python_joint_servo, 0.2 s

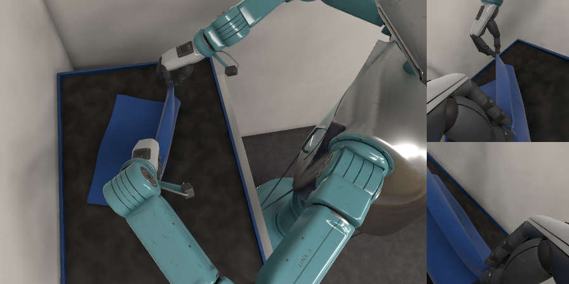R joints 98 1 -90 82 -125 56 -132, 528 157 1069, 18 10 -98, 71 68 20, 0, tips 15 35 125, 22 51 126, 4 50 125. L joints 7 87 12 108 114 -72 -29, 404 384 1090, -5 -8 -99, -68 74 -2, 1, tips 15 -35 125, 21 -51 126, 4 -52 126. Torso joints 330. Camera 177 597 1820, 20 -42 -89, -84 -54 7
right.servo_j([1.709, 0.013, -1.571, 1.436, -2.175, 0.971, -2.297])
right.gripper.move(0.000)
right.move_thumb(0.015, 0.035, 0.125)
right.move_index(0.022, 0.051, 0.126)
right.move_middle(0.004, 0.050, 0.125)
left.servo_j([0.116, 1.513, 0.208, 1.884, 1.988, -1.249, -0.508])
left.gripper.move(0.001)
left.move_thumb(0.015, -0.035, 0.125)
left.move_index(0.021, -0.051, 0.126)
left.move_middle(0.004, -0.052, 0.126)
torso.move(0.330)

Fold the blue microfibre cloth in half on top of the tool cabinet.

right.servo_j([1.679, -0.027, -1.585, 1.327, -2.225, 0.889, -2.327])
right.move_thumb(0.016, 0.048, 0.121)
right.move_index(0.021, 0.042, 0.123)
right.move_middle(0.004, 0.047, 0.124)
left.servo_j([-0.124, 1.763, 0.209, 1.753, 2.232, -1.017, -0.731])
left.gripper.move(0.000)
left.move_thumb(0.017, -0.051, 0.120)
left.move_index(0.020, -0.042, 0.123)
left.move_middle(0.004, -0.048, 0.124)
